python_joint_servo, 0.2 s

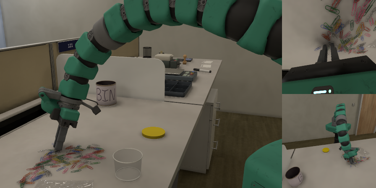R joints -50 23 13 12 13 19 -72, 569 466 16, -9 35 -93, -100 -2 9, 13. Torso joints 355. Camera -231 567 401, 87 -41 -28, -43 -90 0
arm.servo_j([-0.872, 0.397, 0.233, 0.216, 0.234, 0.330, -1.264])
arm.gripper.move(0.013)
torso.move(0.355)

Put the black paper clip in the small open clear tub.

arm.servo_j([-0.863, 0.382, 0.217, 0.245, 0.189, 0.280, -1.243])
